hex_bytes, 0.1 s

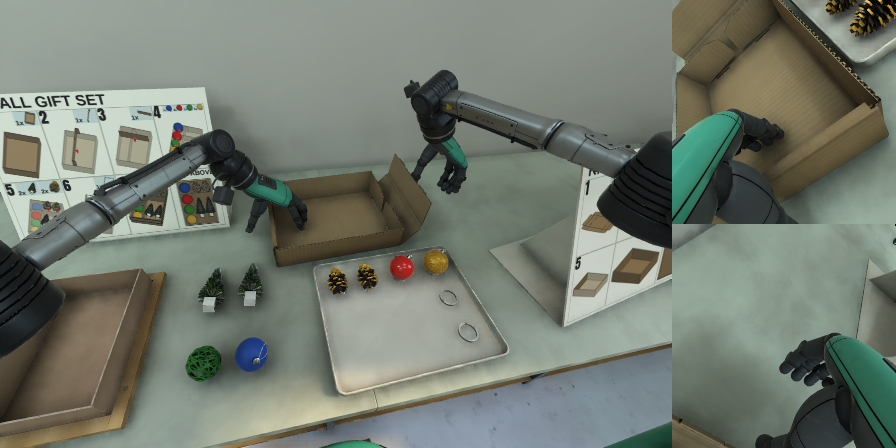R 233 391 526, -20 98 -5, 95 21 24, 65, tips 15 10 125, 21 89 126, 4 90 125, -13 92 122, -28 93 108. L -122 460 436, -10 100 0, -97 -9 -24, 96, tips 15 12 123, 21 -105 125, 4 -106 125, -12 -107 122, -28 -104 102. Base. Head -14 38. Camera 482, 2 72 70, 100 -3 0

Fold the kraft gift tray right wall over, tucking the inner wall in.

7FF7A07E880080080040D800800800800800800800800800800800800800800800800800800800800800000800800800800800800800800800800800800800800800800800800800800
